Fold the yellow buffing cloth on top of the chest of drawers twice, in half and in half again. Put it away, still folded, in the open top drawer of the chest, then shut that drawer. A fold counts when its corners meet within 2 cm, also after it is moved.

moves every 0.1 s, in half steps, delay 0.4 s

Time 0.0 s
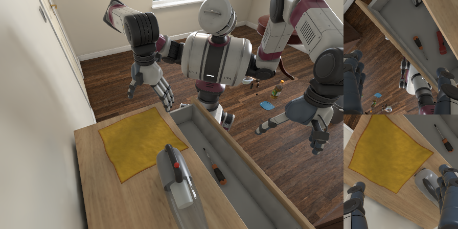C546 R478596362500600500595500469126t500425645i523574647m500574647r477574647e446553434 L581599324500600500405500531126t500576645i523426647m500426647r477426647e589534403

hold
R500502500 L500502500
R500504498e502496500 L500504498e500496498
Re502490502 Le500490496
Re504482504 Le502484496
Re504478504 L500502502e502480496
Re504476504 Le502478494
Re504474504 Le500476494
Re504472504 Le500474494
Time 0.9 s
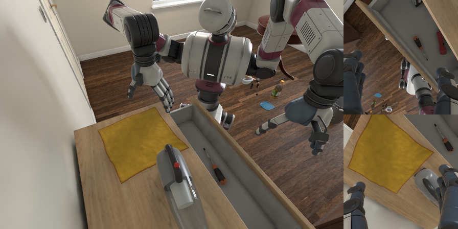C546 R478596362500600500595500469126t500425645i523574647m500574647r477574647e447551434 L581599323500600500405500531126t500576645i523426647m500426647r477426647e589532402

Re504472504 Le500472494
R500500502e502474504 L500500500e500474494
Re502476504 L500500500e500476496
Re502478502 Le500478496
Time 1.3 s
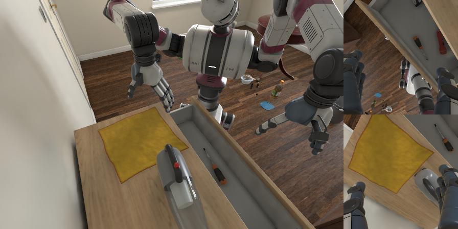C546 R478596362500600500595500469126t500425645i523574647m500574647r477574647e448545435 L581600324500600500405500531126t500576645i523426647m500426647r477426647e589526401

R500498500e500482502 L500498500e500482498
Re500488502 Le500486498
hold
hold
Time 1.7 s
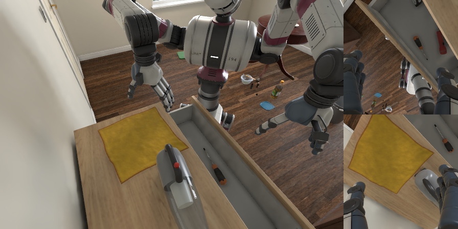C546 R478596362500600500595500469126t500425645i523574647m500574647r477574647e448541436 L581599324500600500405500531126t500576645i523426647m500426647r477426647e589522400

hold
hold
hold
hold
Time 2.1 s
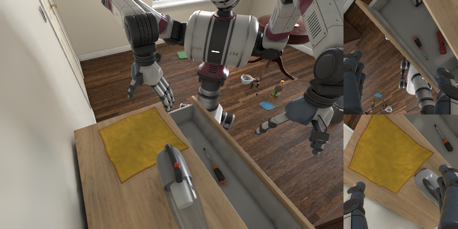C546 R478596362500600500595500469126t500425645i523574647m500574647r477574647e448538436 L581599324500600500405500531126t500576645i523426647m500426647r477426647e589520400

hold
hold
hold
hold
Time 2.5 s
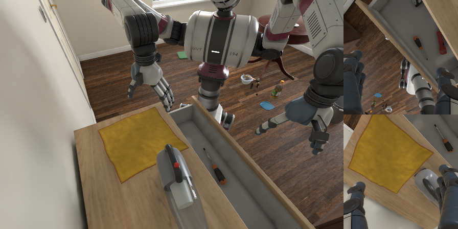C546 R478596362500600500595500469126t500425645i523574647m500574647r477574647e448538436 L581599324500600500405500531126t500576645i523426647m500426647r477426647e589520400

hold
Li500495498r500495498
Li500487494r500487494
Li500481490r500481490
Li500485491r500485491
Li500487491r500487491
Li500488491r500488491
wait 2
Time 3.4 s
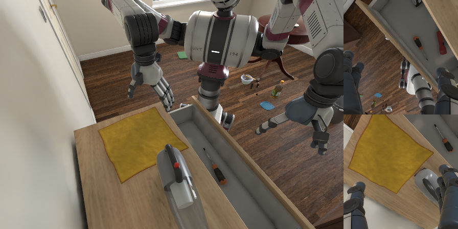C546 R478596362500600500595500469126t500425645i523574647m500574647r477574647e448538436 L581599324500600500405500531126t500576645i523411639m500426647r477411639e589520400

hold
Ri500505498r500505498
Ri500514493r500514493
Ri500523487r500523487
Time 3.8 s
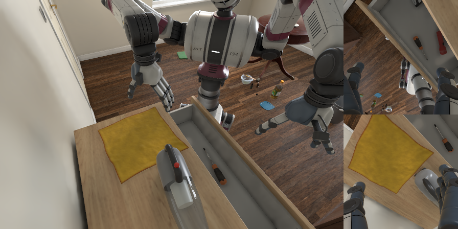C546 R478596362500600500595500469126t500425645i523574647m500574647r477574647e448538436 L581599324500600500405500531126t500576645i523398629m500426647r477398629e589520400

hold
Ri500513491r500513491
Ri500509493r500509493
hold
hold
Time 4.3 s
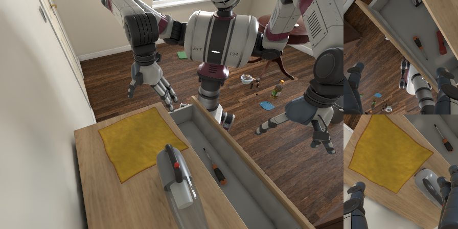C546 R478596362500600500595500469126t500425645i523591638m500574647r477591638e448538436 L581599324500600500405500531126t500576645i523397629m500426647r477397629e589520400

hold
Le530494495
Le561490489
L502500500e575492483
Le575498481
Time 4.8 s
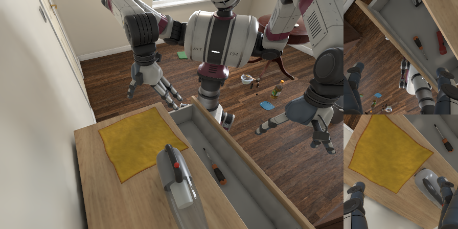C546 R478596362500600500595500469126t500424645i523602629m500574647r477602629e448538436 L581599324500600500405500531126t500576645i523397629m500426647r477397629e589520400

Le575504479
Le573512477
Le571518475
Le569524473
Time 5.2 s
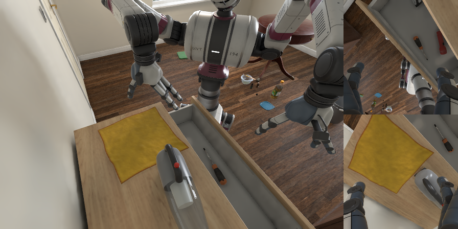C546 R478596362500600500595500469126t500424645i523603629m500574647r477603629e448538436 L581599324500600500405500531126t500576645i523397629m500426647r477397629e599518398

Le567530471
Le563536469
Le559540468
Le553544468
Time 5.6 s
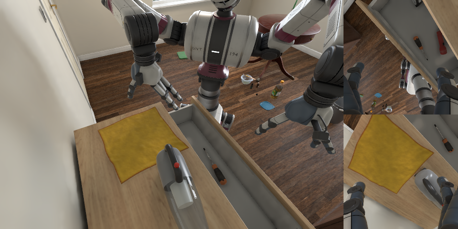C546 R478596362500600500595500469126t500424645i523603629m500574647r477603629e448538436 L581599324500600500405500531126t500576645i523397629m500426647r477397629e618522392

Rt500502500m500498500 L498500502t500498500m500503500e547548468
R492506498500504500500t500511500m500489500 L482506509500504500500t500489500m500511500e523534477
R482514493500508500500t500512500m500488500 L461512520500508500500t500488500m500512500e496512490
R470522489500512500500t500510499m500489499 L436518535500514500500t500490499m500511499e474498495
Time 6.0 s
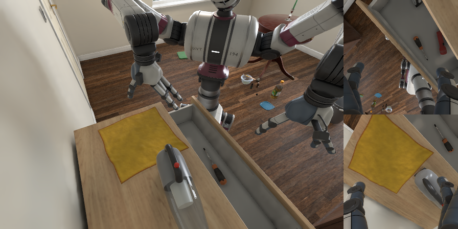C546 R478596362500600500595500469126t500424645i523603629m500574647r477603629e448538436 L581599324500600500405500531126t500576645i523397629m500426647r477397629e628528387

R465526487500516500500t500508499m500490499 L420522547500518500500t500492499m500511499e462492496
R461530484500520500500t500507500m500489500 L408528554502520500500t500494500m500512500e450492494
R457534484500524500500t500506500m500488500 L399532558502522502500t500494500m500513500e442494494
R453536482500524500500t500506500m500488500 L393532562500522502500t500493500m500513501e434498493
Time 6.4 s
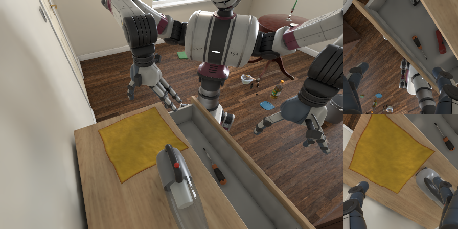C546 R477597362500600500594500466113t500433646i523603629m500564647r477603629e448539436 L578600326500600500406500534113t500567646i523397629m500436647r477397629e633534382

R453536482500522500500t500507500m500488500 L391532562500522500500t500492499m500512500e428502493
R455534480498522500500t500508500m500488500 L391530562500524500500t500492500m500512500e422504495
R455536482500524502500t500509500m500488500 L393530562500524502500t500491500m500512500e420508497
R453536482500524502500t500510500m500488500 L393532562500522502500t500491500m500512500e418512501
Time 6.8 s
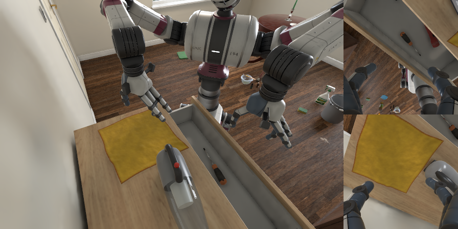C546 R468604358500600500588500453091t500442645i523603629m500551647r477603629e446542435 L559606337500600500412500547091t500559645i523397629m500450646r477397629e623533381

R453534482500522500500t500510500m500490500 L393532562502522502500t500490500m500505500e412518502
R453534482498522500500t500509500m500495500 L393532562502524502500t500490500m500505500e410522506
R455536482498524500500t500509500m500496500 L393532562500524502500t500490500e407526512
R455536482500524502500t500511499m500498500 L393530562500522502500t500489500m500503500e409530516
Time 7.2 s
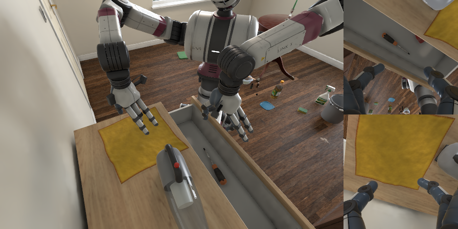C546 R458611355500600500579500438069t500449645i523603629m500536647r477603629e444547432 L536613350501600500421501562068t500550645i523397629m500465647r477397629e606533380

R455536482500522502500t500512499 L395532560500522502500t500488500e409542514
R461540482500520500500t500502499m500496499 L406538554500520502500t500495499i500501501m500509498r500501501e419548513
R467546487500516500500t500508498i500498502m500484495r500498502 L422544545500518502500t500498500i500500499m500501500r500500499e429548513
R476554491498512502500t500504500i500500499m500501500r500500499 L447554530500512502500t500495499i500501500m500505499r500501500
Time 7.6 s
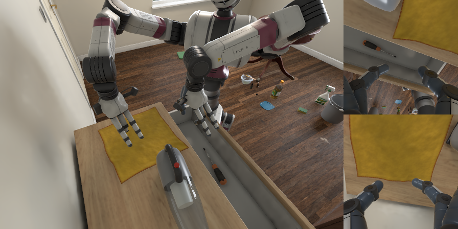C546 R448619351501600500567500426050t500460645i523603629m500527647r477603629e443552430 L513620364500600500433500574049t500539645i523397629m500472647r477397629e586538382

R486564495t500508499i500499501m500493498r500499501 L469562517500506502500t500497500i500499499m500496501r500499499e468542499
R494562498500502500500t500502501i500501499m500508502r500501499 L488560507i500498498r500498498e487546483
R500552498t500500501i500503497r500503497 L496552502e495540482
R502532498i500502498m500507502r500502498 L500532498i500496497r500496497e498518492
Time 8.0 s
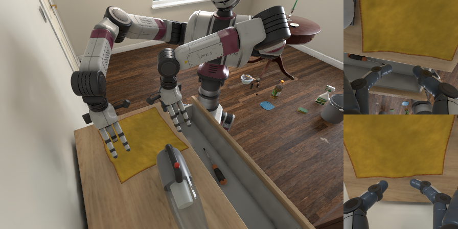C546 R439628347501600501555500416035t500468644i523602629m500521645r477602629e443558426 L493628376500600500445500584035t500531645i523398629m500478646r477398629e568548385

Ri500503498r500503498 L502512500e498502500
R500500502i500503497r500503497 Li500497497r500497497
Ri500502498r500502498 Li500499499r500499499
hold
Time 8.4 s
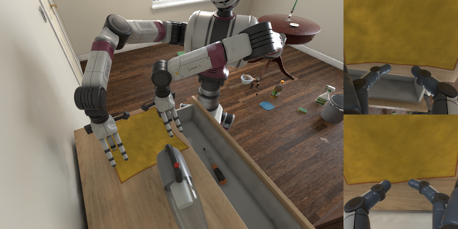C546 R438640346500600500553500415032t500473645i523601631m500523646r477601631e442564424 L488640378500600500447500585036t500528645i523400632m500475647r477400632e564557384

hold
R500516502 L498516500500502498500e498522492
R500532502500502500500 L498532498e499536486
R500538500 L498536496e501532488
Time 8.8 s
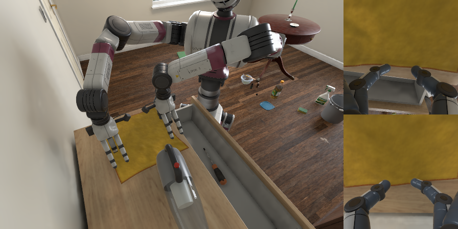C546 R438642347500600500553500415036t500472645i523603629m500526647r477603629e442565424 L489642378500600500447500585036t500528645i523397629m500474647r477397629e563557384

R500528498 L500528498e496520494
R502514502 L500516502
R500504502
hold
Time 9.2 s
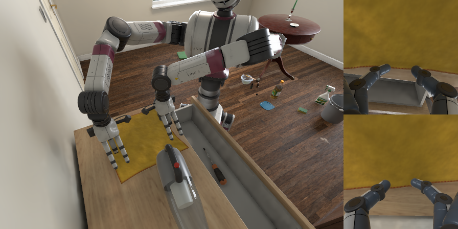C546 R438645347500600500552500415036t500472645i523603629m500526647r477603629e442566424 L488645378501600500448500585036t500528645i523397629m500474647r477397629e563561382

hold
hold
R500502500 L502502500
R500504500 L500504500
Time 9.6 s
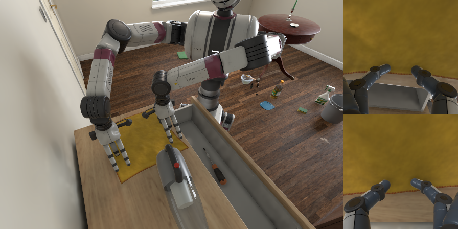C546 R438649347500600500552500414036t500472645i523603629m500526647r477603629e442568423 L488649378500600500448500585036t500528645i523397629m500474647r477397629e563564381

R500506498
R500506500 L500502500
R500506500 L502504500
R500506500 L500506500
R500506500 L500506500
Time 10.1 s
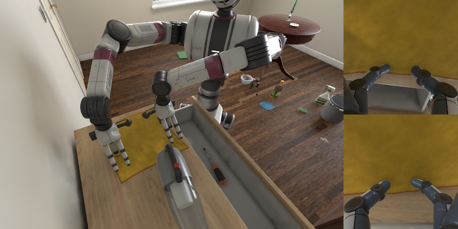C546 R438649347500600500552500414036t500472645i523603629m500526647r477603629e442568423 L488649378500600500448500585036t500528645i523397629m500474647r477397629e563564381

R500508500 L500504500
R500506500 L500504500
R500506500
L500502500
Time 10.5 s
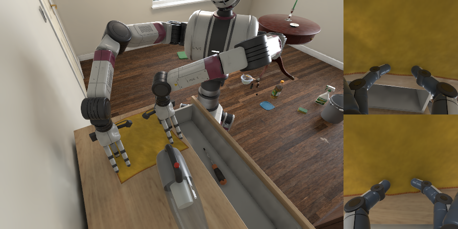C546 R438651347500600500552500414036t500472645i523603629m500526647r477603629e442569423 L488650378501600500448500585036t500528645i523397629m500474647r477397629e562564381

hold
hold
hold
hold
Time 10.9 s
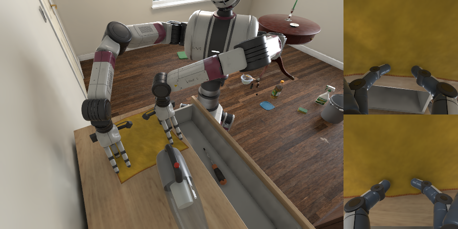C546 R438652347500600500552500414036t500472645i523603629m500526647r477603629e442570422 L488651378501600500448500585036t500528645i523397629m500474647r477397629e562565381

R500504500m500501500 L500504500
hold
R500506500 L498506500
L498506500
L500506500
hold
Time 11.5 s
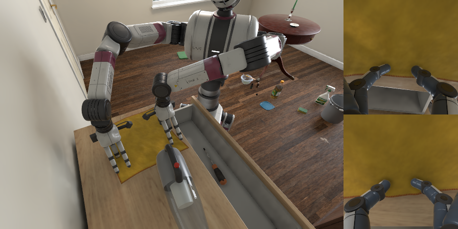C546 R438652347500600500552500414036t500472645i523603629m500526646r477603629e442570422 L488651378500600500448500585036t500528645i523397629m500474647r477397629e562565381

L500506500500500500500
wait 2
Rt500505500m500496500 Lt500495500m500505500
hold
Rm500496500 L500504498
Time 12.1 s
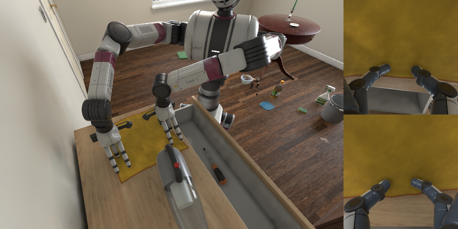C546 R438652347500600500552500414036t500472645i523603629m500526646r477603629e442570422 L488652378500600500448500585036t500528645i523397629m500474647r477397629e562565381

Rt500505500m500496500 L500504498t500495500m500505500
Rt500505500m500496500 Lm500505500
Rm500496500 L500506500t500496500
Rt500505500m500496500 Lt500496500m500504500
Rm500496500 Lt500496500m500504500
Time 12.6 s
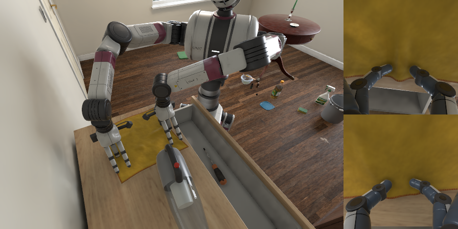C546 R438652347500600500552500414030t500475645i523603629m500523646r477603629e442570422 L488652378500600500448500585029t500524645i523397629m500478646r477397629e562565381

Rt500504500m500496500 L500504498t500496500m500504500
Rt500504500m500496500 Lt500496500m500504500
Rt500504500m500496500 L500506498t500496500m500504500
Rt500504500m500496500 Lt500496500m500504500
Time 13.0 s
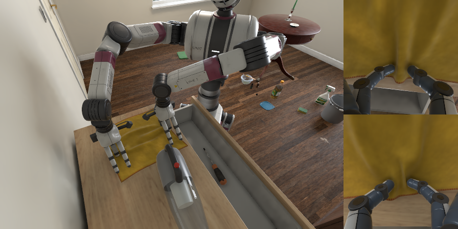C546 R438652347500600500552500414021t500480645i523603629m500519646r477603629e442570422 L488652378500600500448500585020t500520645i523397629m500482646r477397629e562565381

Rt500504500m500496500 Lt500496501m500504501
Rt500504500m500496500 Lm500504501
R500506500t500504501m500496501 Lt500496500m500504500
Rt500504501m500496501 Lt500495500m500505500
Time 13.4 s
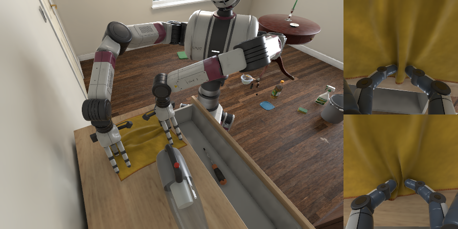C546 R438652347500600500552500414013t500484645i523603629m500514646r477603629e442570422 L488652378500600500448500585012t500516644i523397629m500487646r477397629e562565381

R500508498t500504500m500496500 Lt500495500m500505500
R500508498t500505500m500495500 Lt500501500m500501500
Rt500503500m500494500 L500506498t500489495i500503503m500517492r500503503
Rt500500499 Lt500479489i500506505m500531481r500506505
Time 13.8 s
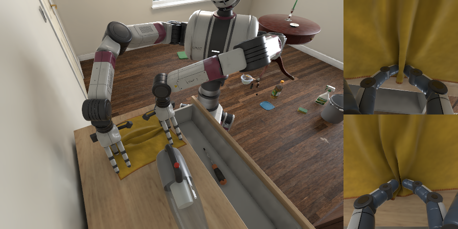C546 R438652347500600500552500414004t500488644i523603629m500510646r477603629e442570422 L488652378500600500448500585003t500513645i523397629m500492647r477397629e562565381

R498508500t500511495i500497503m500484492r500497503 Lt500472484i500506505m500540471r500506505
R498506500t500522489i500494505m500470481r500494505 Li500506505r500506505
Rt500530482i500494505m500460469r500494505 L500506500i500506505r500506505
R500506500t500529483i500494505r500494505 Li500506505r500506505
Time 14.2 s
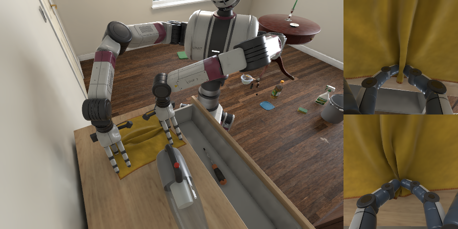C546 R438652347500600500552500414000t500490646i523603629m500507648r477603629e442569422 L488652378500600500448500585001t500512645i523398629m500493647r477398629e562565381

Ri500494505m500460470r500494505 Li500506504r500506504
Ri500494505r500494505
Ri500493505r500493505 Li500503502r500503502
Ri500496503r500496503 Li500505503r500505503
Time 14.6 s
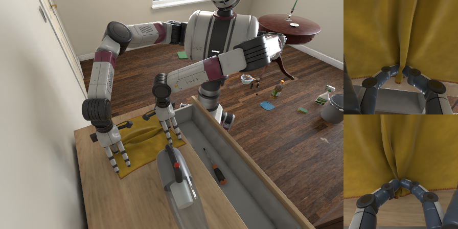C546 R438652347500600500552500414000t500490645i523598633m500506647r477598633e442569422 L488652378500600500448500585000t500510644i523405635m500493646r477405635e562565381

hold
R498500500i500499501r500499501 L500498500i500503502r500503502
R498486500498498500500 L500484500i500502501r500502501
R500472500 L500470500498500500500
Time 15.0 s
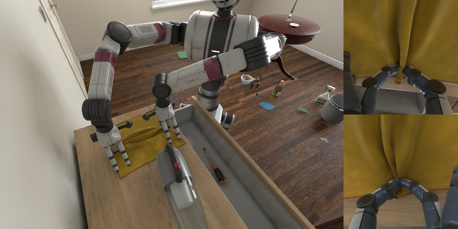C546 R438652347500600500552500414000t500490645i523590639m500506647r477590639e442569422 L488652378500600500448500585000t500510644i523411640m500493646r477411640e562565381

R500464502498498498500 L502464502496498498500
R500472500 L500472500i500501500r500501500
Li500502501r500502501
R500500498 L500498498i500502501r500502501
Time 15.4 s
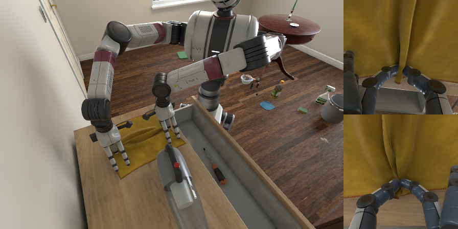C546 R438651347500600500552500415000t500490645i523589640m500506647r477589640e442569423 L488651378500600500448500585000t500510644i523415642m500493646r477415642e562564382

Li500503501r500503501
hold
Li500502501r500502501
Li500502501r500502501
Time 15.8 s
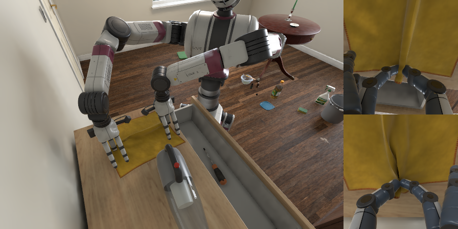C546 R438645347501600499553498415000t500490645i523589640m500506647r477589640e442566424 L488645378501600498447502585000t500510644i523417643m500493646r477417643e562560383

R500490500498500500500 L500492500498500502500
R500470502496500498500 L500472502494500502500
R500450502492502496500 L500452502490502502500e510468508
R502438502492502494500 L502438500488502501500e514460511
R500430500490506492500 L504432492486506501500e515456513
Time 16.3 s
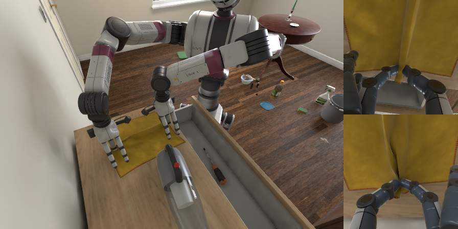C546 R438645347501600499553498415000t500490645i523589640m500506647r477589640e441566424 L488645378501600498447502585000t500510644i523421645m500493646r477421645e562560383

R498428500490510490500 L507430480486512497500
R494430500489516488500 L509430468486518493500
R490432496489522486500 L512432452486522489500
R492442492489526486500e485492525 L514442441484526489500
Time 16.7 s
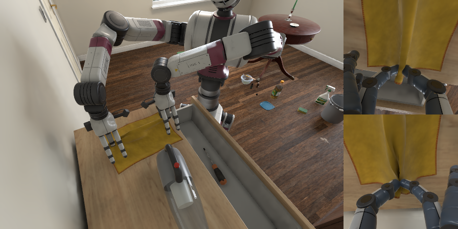C546 R438636347504600494552493415000t500490645i523589640m500506647r477589640e440561428 L488636378500600492448507585000t500510644i523422645m500493646r477422645e564554385

R495458484489528486500e489498516 L515458429486528489500
R495478478489528486500 L515476421488528490500
R497492472491526488500 L516494415488528490500
R499500474492522490500 L511502424490524494500e509518482
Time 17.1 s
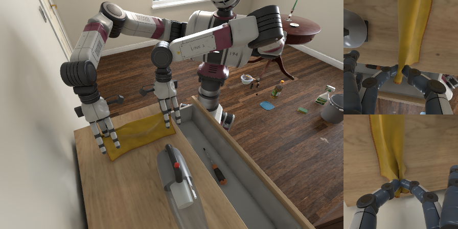C546 R437621346511598485541482411000t500490645i523589640m500506647r477589640e437555434 L490621371502598481459518590000t500510644i523422645m500493647r477422645e567546388

R501504480492516494500 L508504442492518496500e505520482
R501504488494510496500 L506502462494510498500
R500502494 L503502484
hold
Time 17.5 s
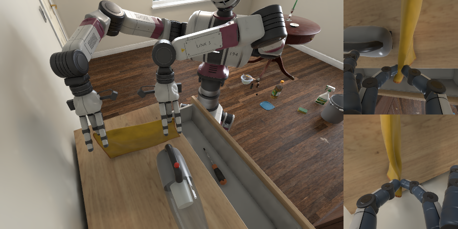C546 R436615342516595474520471406000t500490645i523589640m500506647r477589640e436556436 L494615354504596472480528594000t500510644i523422645m500493647r477422645e568546386

hold
hold
hold
hold
